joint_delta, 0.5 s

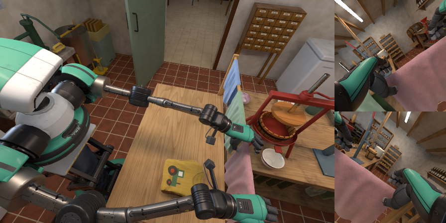R joints 85 11 -51 40 38 -41 21, 808 -121 1175, 49 10 -86, 86 9 50, 50, tips 15 14 124, 21 79 125, 4 79 125, -13 79 122, -28 82 109. L joints 85 4 -44 36 29 -42 21, 808 80 1175, 49 -11 -86, -86 9 -50, 50, tips 15 -14 124, 21 -79 125, 4 -79 125, -13 -80 121, -28 -81 109. Torso joints 316. Base. Camera 534 -268 1732, -11 64 -76, 97 22 5

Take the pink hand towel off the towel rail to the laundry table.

R500500500501500500501484t500509501i500491501m500492500r500492500l500491500 L500500500501500500501486t500493500i500507500m500508500r500508500l500509500 B500500500
